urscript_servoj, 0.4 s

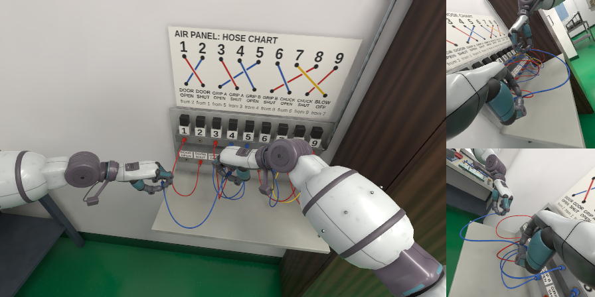R joints 86 32 -73 95 95 -49 -34, 706 93 209, 14 25 -96, 7 96 26, 0, tips 25 44 133, 27 71 136, 9 55 79. L joints 29 76 -33 119 78 -17 -12, 612 294 130, 39 -28 -88, -66 59 -47, 0, tips 24 -45 133, 27 -72 136, 8 -56 79. Torso joints 536. Base. Camera 276 -102 708, 70 35 -63, 48 -88 4
servoj([1.4932, 0.5596, -1.2783, 1.6581, 1.6613, -0.8495, -0.5972]) # right
rq_move(255) # right
set_thumb([0.025, 0.044, 0.133]) # right
set_index([0.027, 0.071, 0.136]) # right
set_middle([0.009, 0.055, 0.079]) # right
servoj([0.5027, 1.3281, -0.5719, 2.0827, 1.3564, -0.2900, -0.2070]) # left
rq_move(255) # left
set_thumb([0.024, -0.045, 0.133]) # left
set_index([0.027, -0.072, 0.136]) # left
set_middle([0.008, -0.056, 0.079]) # left
set_torso([0.536])
set_base([0.000, 0.000, 0.0000])

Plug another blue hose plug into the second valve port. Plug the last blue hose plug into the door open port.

servoj([1.4823, 0.4629, -1.2270, 1.5700, 1.7829, -0.9292, -0.7880]) # right
set_thumb([0.026, 0.053, 0.130]) # right
set_index([0.029, 0.063, 0.132]) # right
set_middle([0.009, 0.055, 0.080]) # right
servoj([0.3876, 1.2888, -0.4238, 1.9882, 2.0600, -0.3590, -0.9895]) # left
set_thumb([0.025, -0.052, 0.130]) # left
set_index([0.028, -0.063, 0.131]) # left
set_base([0.000, 0.000, 0.0002])
